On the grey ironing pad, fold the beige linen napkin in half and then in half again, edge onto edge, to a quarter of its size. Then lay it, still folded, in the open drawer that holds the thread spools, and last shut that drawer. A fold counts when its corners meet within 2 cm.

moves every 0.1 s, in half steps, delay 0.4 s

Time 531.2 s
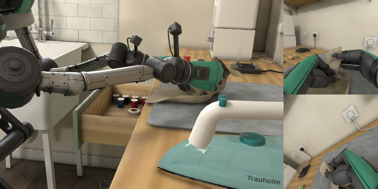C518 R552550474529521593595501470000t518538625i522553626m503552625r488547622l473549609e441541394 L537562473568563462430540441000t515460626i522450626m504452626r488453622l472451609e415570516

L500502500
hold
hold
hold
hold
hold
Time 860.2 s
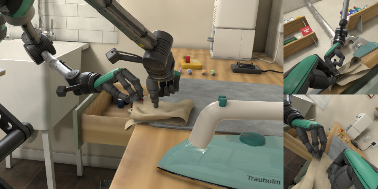C518 R511570447503598522517478596000t521544580i517548625m506544574r490540567l478539560e449483378 L498569457576548457459588526000t515462626i522449626m503450627r487452622l472451609e403555552

hold
hold
Ri499503501
hold
Ri499504501
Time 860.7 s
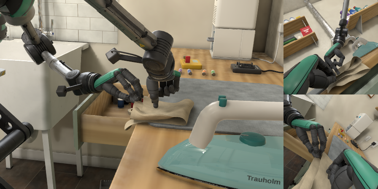C518 R511570447503598522517478596000t521544580i518546624m506544574r490540567l478539560e449483378 L498569457576548457459588526000t516458625i520449626m505454625r487453622l472451609e403555552

Ri500503501
hold
hold
hold
Ri499502500
R498502501
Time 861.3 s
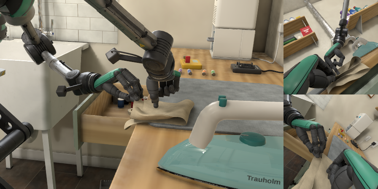C518 R511570447503598522517478596000t521544580i517548625m506544574r490540567l478539560e449483378 L498569457576548457459588526000t515457624i520448626m505456624r487453622l472451609e403555552

L501500502
Ri499504501 L501500504500502500500
R500502500 L502500506
L504498509500504500500
Ri499505501 L504498511500504500500
L504498511500506500500
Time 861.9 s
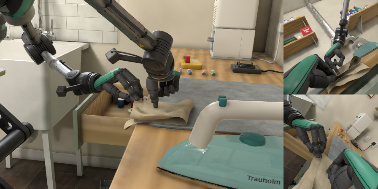C518 R511570447503598522517478596000t521544580i517547624m506544574r490540567l478539560e449483378 L498569457576548457459588526000t515457624i520448626m505457624r487453622l472451609e403555553

L504498511500506500500
L504498511500506500500
Ri499506501 L504498509
L504498509500504500500
L504498509500504500500
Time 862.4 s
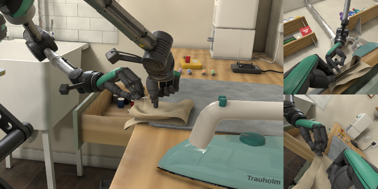C518 R511570447503597522517478596000t521544580i517548624m506544574r490540567l478539560e449483378 L499569460574548454460588527000t515457624i520448626m505457624r487453622l472451609e404553555

L503498507
L502500506500502500500
L501500504500502500500
Ri499505501
Ri499505501
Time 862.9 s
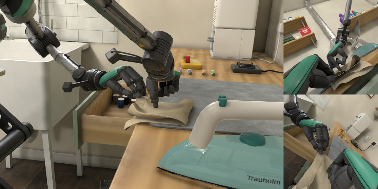C518 R511570447503597522517478596000t521544580i517548625m506544574r490540567l478539560e449483378 L500569462573549451461587529000t515457624i520448626m505457624r487453622l472451609e406549558

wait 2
L501500502
L501500504
Ri499506501 L500500506
Ri499505501 L500502506
L502502506
hold
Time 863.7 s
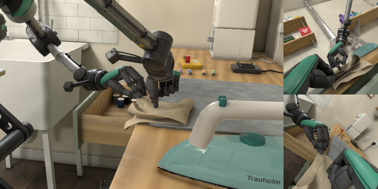C518 R511570447503597522517478596000t521544580i517549625m506544574r490540567l478539560e449483378 L501569463572549451461587529000t515457624i520448626m505457624r487453622l472451609e406548559

hold
hold
L500496500t502484493i500512495m500499499r500498500l500498500
L502494499t501498497i501500499m499489501r499489501l498492501
L502492499t500514500i500487500m499478502r499480500l499482501
L504492499t500520501i499483499m499477502r500480500l500481500
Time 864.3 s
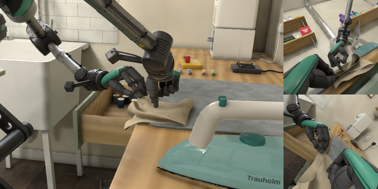C518 R511570447503597522517478596000t521544580i517550625m506544574r490540567l478539560e449483378 L501569464572549451461587529000t515457624i520448626m505457624r487453622l472451609e406548560

L501494497t500520501i499484499m500484501
Ri499505501 L503494497t500510500i500492499l501493499
L503492497t500503500i500498500
L503492497t500499500r500499499
L503492497
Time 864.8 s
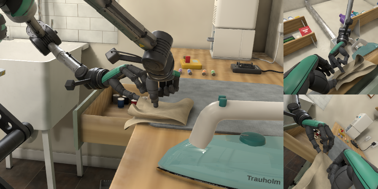C518 R511570447503597522517478596000t521544580i517550625m506544574r490540567l478539560e449483378 L502568464572549451461587529022t515471624i521434625m504434625r487433622l472432610e407548560

L502494499
L499496503
L491500505
L486504508
L480506510500502500500
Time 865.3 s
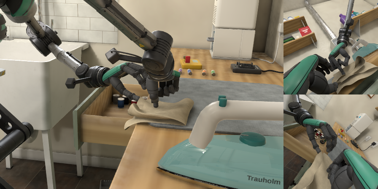C518 R511570447503597522517478596000t521544580i517550625m506544574r490540567l478539560e449483378 L502566463572549451461587529032t515476624i521430625m504430625r487429621l472427609e407548559

Ri499505501 L478508515500512500500
L475508518501524502500
L477512524503532503500
L482514526504534505500
L488512524504530505500
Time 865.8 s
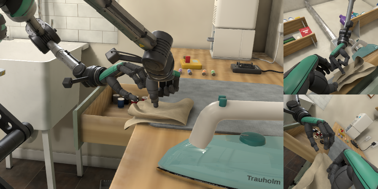C518 R511570447503597522517478596000t521544580i517550625m506544574r490540567l478539560e449483378 L499567465572549450462587530031t515476624i521430625m504430625r487429621l472427609e406546561

L492510518503526503500
L497506510503516503500
hold
hold
hold
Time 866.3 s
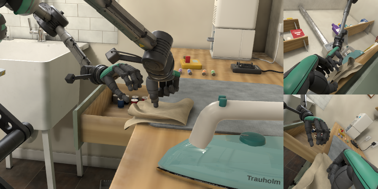C518 R511570447503597522517478596000t521544580i517550625m506544574r490540567l478539560e449483378 L493570471555552435468585542031t515476624i521430625m504430625r487429621l472427609e412530570

L500500500
R500500500 L500500500
R500490500i499506501
R503480503
R507476512i500502500
R510480522i500498500
R514488527i500498499
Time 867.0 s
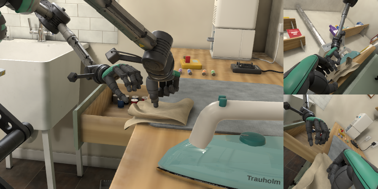C518 R511570447503597522517478596000t521544580i517550625m506544574r490540567l478539560e449483378 L493571471552554433469584544031t515476624i521430625m504430625r487429621l472427609e414528570

R517494528
R516502526i500499500
R512510521i500497499
R507516512i500499500
R504518505
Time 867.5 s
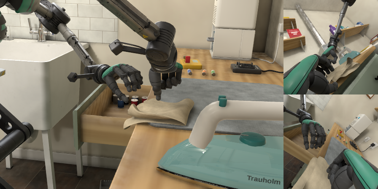C518 R513566450503598522517478596000t521544580i517549625m506544574r490540567l478539560e449481381 L493571471552554434469584544031t515476624i521430625m504430625r487429621l472427609e414528570

R503512501
hold
hold
hold
R500502500
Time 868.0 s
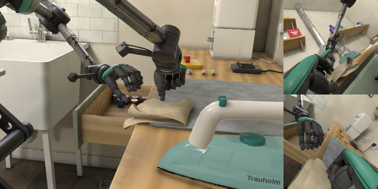C518 R516569455503598522517478596000t521544580i517548624m506544574r490540567l478539560e451485386 L493571471552554433469584544031t515476624i521430625m504430625r487429621l472427609e414528570

R503504501
R501504502
R500504500
R497504497
R494502496
R492500495
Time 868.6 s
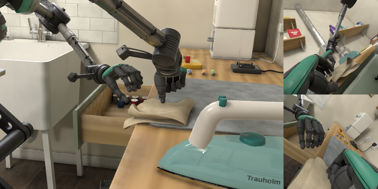C518 R516570456503598522517478596000t521544580i517548625m506544574r490540567l478539560e451487386 L493571471552554433469584544031t515476624i521430625m504430625r487429621l472427609e414528570

R492500495
R492500495
R493500492
R493500492
R493500494
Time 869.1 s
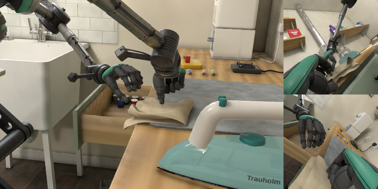C518 R515570455503598522517478596000t521544580i517548625m506544574r490540567l478539560e451486385 L493571471552554433469584544031t515476624i521430625m504430625r487429621l472427609e414528570

hold
hold
hold
hold
hold
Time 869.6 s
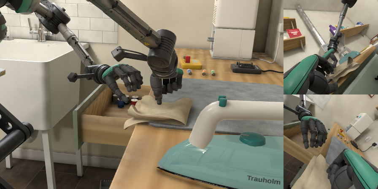C518 R514570453503598522517478596000t521544580i517548625m506544574r490540567l478539560e451485383 L493571471552554433469584544031t515476624i521430625m504430625r487429621l472427609e414528570

R499502498
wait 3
R497502499i500498499
R495502498
R495502498
R494502496
R492502496i501497499
R492502496i500498500
R494502496
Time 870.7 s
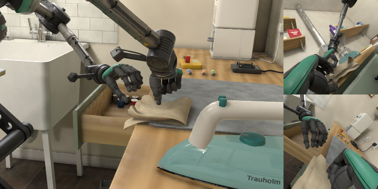C518 R513570453503598522517478596000t521544580i517548624m506544574r490540567l478539560e451485383 L493571471552554433469584544031t515476624i521430625m504430625r487429621l472427609e414528570

hold
hold
hold
hold
L503500490497494499500t500505500i500495500m500495500r500495500l500495500
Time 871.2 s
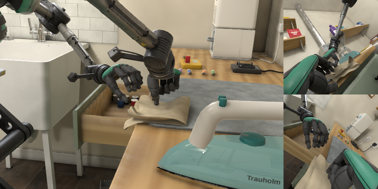C518 R512570452503597522517478596000t521544580i517547624m506544574r490540567l478539560e450484381 L493571471552554433469584544031t515476624i521430625m504430625r487429621l472427609e414528570

L504500482497486497500
Ri500501500 L505502473496482495500
L507502472496478495500t500502500
L506502470494476496500
L507502472494476496500
Ri500501500 L511504472496478495500
L516504475495478493500e481558454
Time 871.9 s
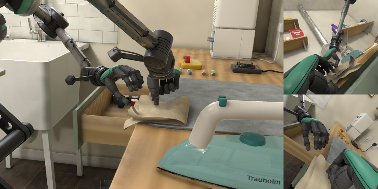C518 R512570452503598522517478596000t521544580i517547624m506544574r490540567l478539560e450484381 L494571468558551436468586540040t515480624i521425625m504425625r487425621l472423609e412533568

L519502476495480493500e488550456
L520502480496484495500
L520500486497490497500
L520500490
L518500491
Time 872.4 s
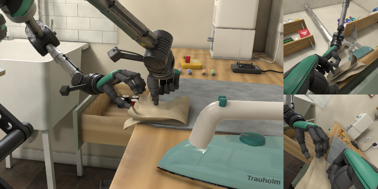C518 R512570452503598522517478596000t521544580i518546624m506544574r490540567l478539560e450484381 L497571461570546446465589530041t515481624i521425625m504425625r487424621l472423609e405550558

Ri499502501 L512500493
L507498497
Ri499504501
R500502500
R500502500 Lt499499500
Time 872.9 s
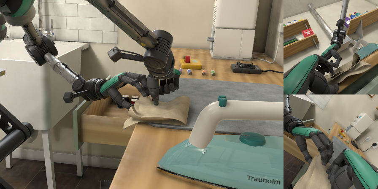C518 R512571452503598522517478596000t521544580i518546624m506544574r490540567l478539560e450484381 L502572457577542451465591524042t515481624i521425625m504425625r487424621l472423609e405556551

Ri499504501
L500500500
Ri499505501 L498502501
L496506501
Ri499506501 L497508503t499499500
L498510505
L500506506
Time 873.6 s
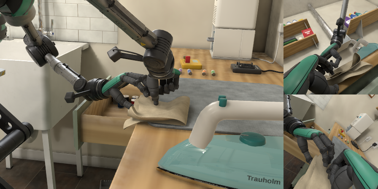C518 R512570452503598522517478596000t521544580i517547624m506544574r490540567l478539560e450484381 L503571457577542451465591524042t516482624i521425625m504425625r487424621l472423609e406557550

Ri499506502 L504504505
L504502505
Ri499505501 L503500503
hold
hold
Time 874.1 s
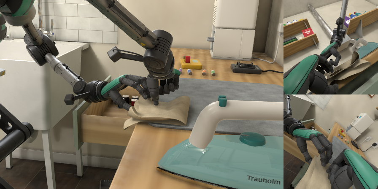C518 R512570452503598522517478596000t521544580i517548624m506544574r490540567l478539560e450484381 L503573458577542451465591524041t515481624i521425625m504425625r487424621l472423609e406556551

hold
L500496500t500495500i500505500m500505500r500505500l500505500
L498490501
Ri499502501 L498486501i500505500m500505500r500505500l500505500
L498486501t500496500i500505500m500505500r500504500l500505500
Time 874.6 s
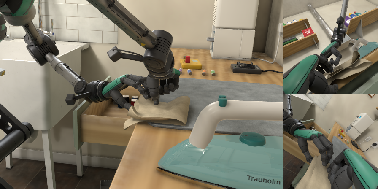C518 R512570452503598522517478596000t521544580i517550625m506544574r490540567l478539560e450484381 L503573459577542451465591524041t515481624i521425625m504425625r487424621l472423609e406556551

Ri500499500 L498486501t500496500i500505500m500504500r500504500
L496488501t501500500i500501500m500501500r500504500l500504500
Ri500499500 L496488500t501495499i500503499m500502499r500507500l500506500
L497488499t500498500i500501500m500501500r500501500l501500500
Ri500499500 L501488497t500494499i500503500m500502500r500504500l500503500
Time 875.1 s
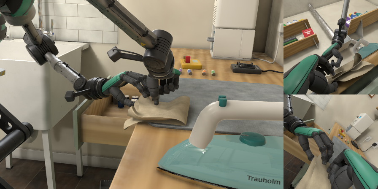C518 R512570452503598522517478596000t521544580i517550625m506544574r490540567l478539560e450484381 L503571458576542451465591524030t515476624i521431625m504431625r487431621l472429609e405556552

L501490497t501488497i500506499m500504499l500503500
L501492497t500501500i500499500m500499500r500497500l500498500
L503496497m500498500
Lt499507502
hold
